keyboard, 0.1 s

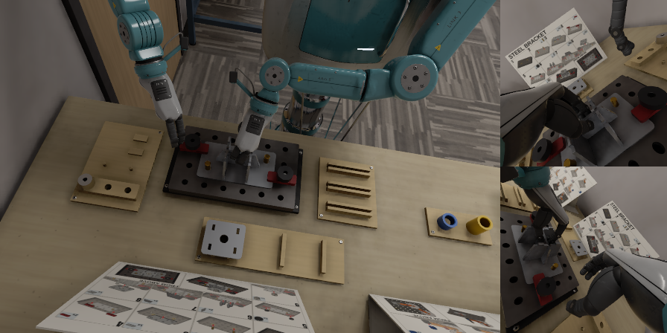R -120 645 453, 0 100 0, 38 0 -93, 56, tips 15 11 124, 21 83 126, 4 82 126. L 36 707 428, -18 98 3, 18 0 98, 1, tips 15 -36 124, 23 -53 125, 7 -52 125. Base. Camera 800, 8 87 48, 100 -10 0

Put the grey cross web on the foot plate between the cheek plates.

L> x1
